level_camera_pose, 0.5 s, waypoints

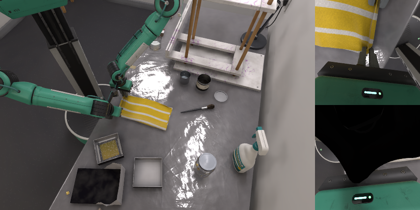R -226 931 525, 17 88 44, 96 -4 -29, 8. L -195 934 631, 5 100 2, -96 4 29, 9. Camera 948, -1 86 52, 100 1 0
R444733381517588544596496471008 L451733408505600502404504529009

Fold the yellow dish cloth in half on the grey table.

R442728382518588544595496470008 L450729409506600503404505529008
